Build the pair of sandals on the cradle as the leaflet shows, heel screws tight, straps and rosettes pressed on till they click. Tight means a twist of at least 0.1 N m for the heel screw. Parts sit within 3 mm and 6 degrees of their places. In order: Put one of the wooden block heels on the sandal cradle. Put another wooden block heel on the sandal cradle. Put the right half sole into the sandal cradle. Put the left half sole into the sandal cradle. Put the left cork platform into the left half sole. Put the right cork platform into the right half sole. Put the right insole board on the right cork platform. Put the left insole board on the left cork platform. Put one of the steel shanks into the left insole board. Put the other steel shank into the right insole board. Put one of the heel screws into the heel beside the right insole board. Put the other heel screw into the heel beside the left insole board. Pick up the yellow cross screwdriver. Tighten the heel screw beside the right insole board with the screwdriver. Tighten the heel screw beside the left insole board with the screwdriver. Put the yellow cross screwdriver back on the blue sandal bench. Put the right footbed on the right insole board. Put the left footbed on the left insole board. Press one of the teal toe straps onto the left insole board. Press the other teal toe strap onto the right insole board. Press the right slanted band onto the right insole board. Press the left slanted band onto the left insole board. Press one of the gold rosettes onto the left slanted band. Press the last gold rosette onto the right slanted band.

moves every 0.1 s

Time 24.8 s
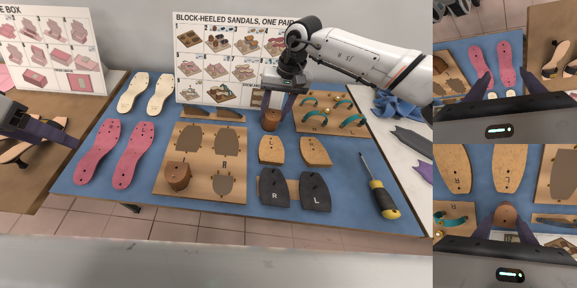C555 R552611361500600497402501521060e595542299 L406588310502596526400499508085e366540231 E503555

R500500500500500501494
hold
hold
hold
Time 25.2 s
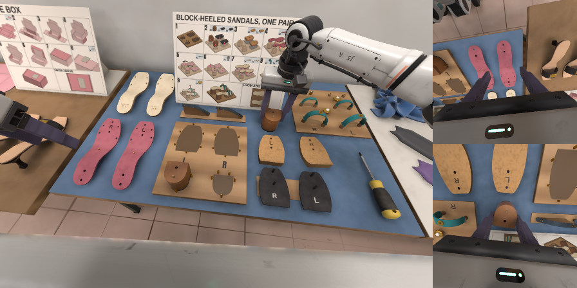C555 R552611361499600497402500521058e596542299 L406588310502596526400499508085e366539231 E503555

R500493500500500500494
R500484500
R499473499
R497468495
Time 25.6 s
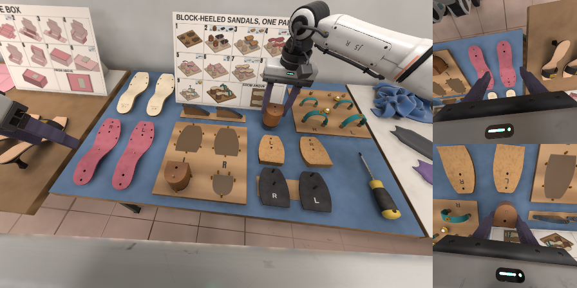C555 R552603360499600498402500521058e596539299 L406588310502596526400499508085e366540231 E503555

R489472485500499499500
R481481474499498499500
R475489468499498500500
R474494466
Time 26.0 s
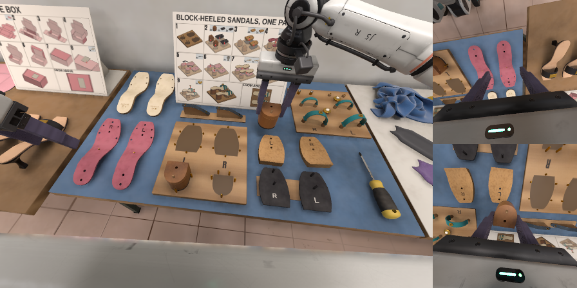C555 R544596349500600498402500519058e598536298 L406588310502596526400499508085e366540231 E503555

R473497464499498500500
R472498463499498500500
R472498464499498501500
R472497464499498501500
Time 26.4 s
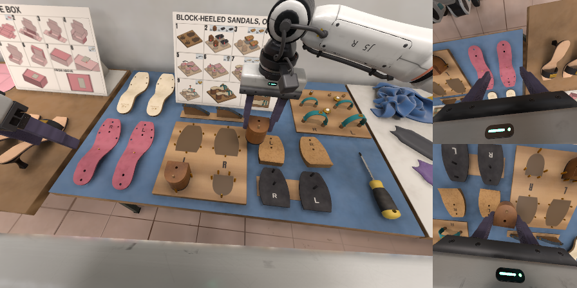C555 R532595333500600497401500516058e598536298 L406588310502596526400499508085e366539231 E503555

R472496464
R473497464500498500500
R473497464500498500500
R473497463499498500500
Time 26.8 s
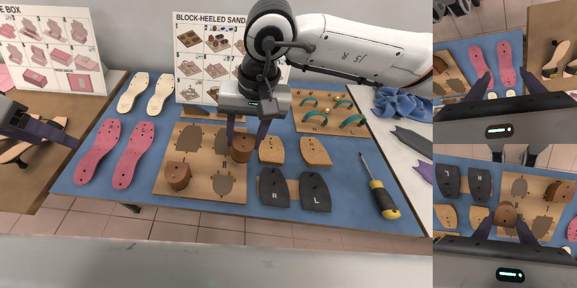C555 R520593317500600498401500513058e593535300 L406588310502596526400499508085e366539231 E503555

R473498464
R474500466499498500500
R479507472
R485514481500499501500
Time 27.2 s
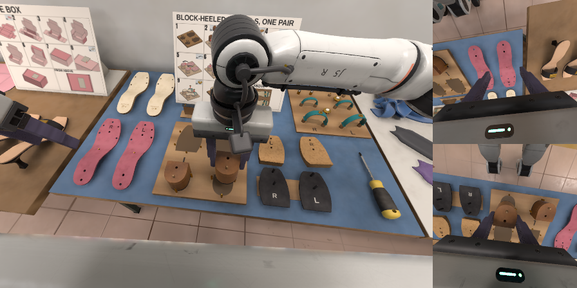C555 R510595303500600497401501511058e584536303 L406588310502596526400499508085e366539232 E503555

R493517490
R498515496
R500508499
R500502500
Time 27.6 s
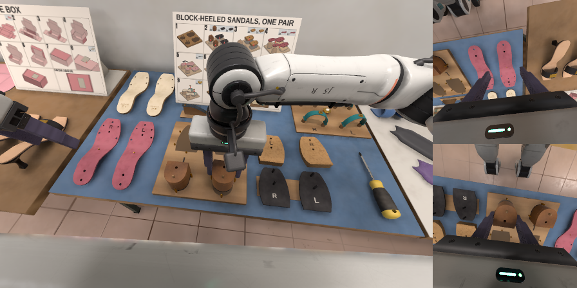C555 R509600301500600497401500511058e583539303 L406588310502596526400499508085e366539231 E503555

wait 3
R500501500
R500502500500498500500
R500502500
R500502500500498500500
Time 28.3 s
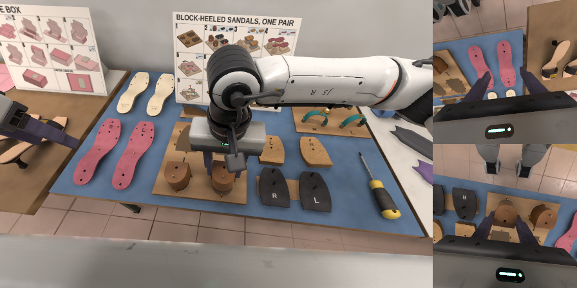C555 R509601301500600497400500509058e583539303 L406588310502596526400499508085e366540231 E503555

R500502500
R500504500
R500505500
R500505500
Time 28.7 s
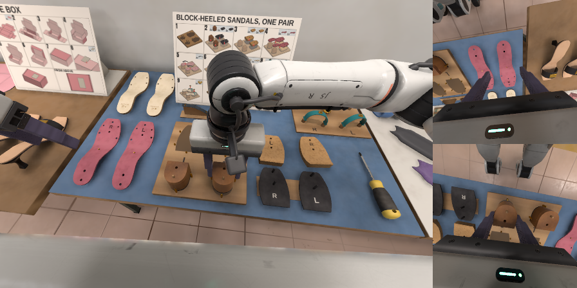C555 R509603301500600497400500508058e583540303 L406588310502596526400499508085e366540231 E503555

R500505501
R499505500
R499505500
R500505500
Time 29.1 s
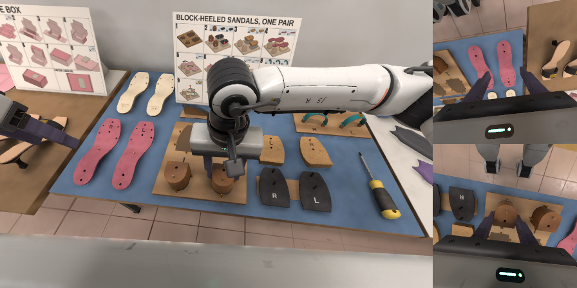C555 R509605301500600497400500508058e583541303 L406588310502596526400499508085e366540231 E503555

R501505500
R500505500
R500505500
R500505500
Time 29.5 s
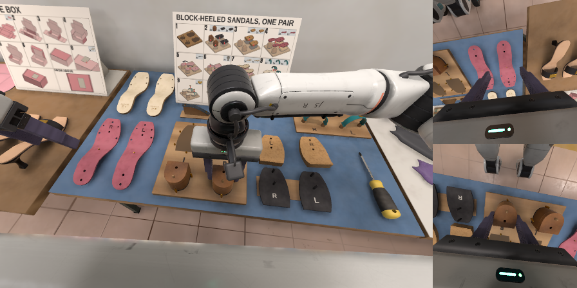C555 R509607301500600497400500508058e583543303 L406588310502596526400499508085e366540231 E503555

R500504500
R500500500
hold
hold
